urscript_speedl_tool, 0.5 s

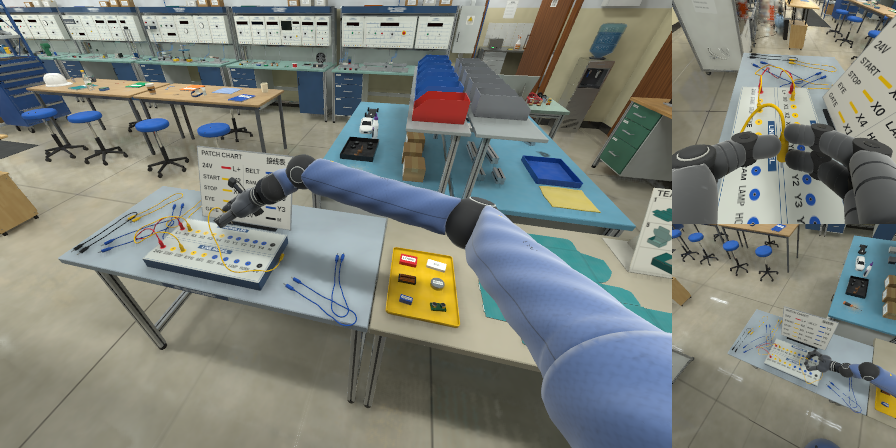R -365 537 728, -75 58 31, 36 -4 93, 3, tips 0 -15 159, 15 9 160, -15 13 161. Base. Head -5 38. Camera 751, 0 62 78, 100 0 0

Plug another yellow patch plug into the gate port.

speedl(in_tool([0.044, -0.057, 0.091, -0.92, 0.36, 0.52]), a=5)
rq_move(255)
set_thumb([0.000, 0.000, 0.000])
set_index([0.000, 0.000, 0.000])
set_middle([0.000, 0.000, 0.000])
set_base([0.000, 0.000, 0.000])
set_head([0.00, 0.00])
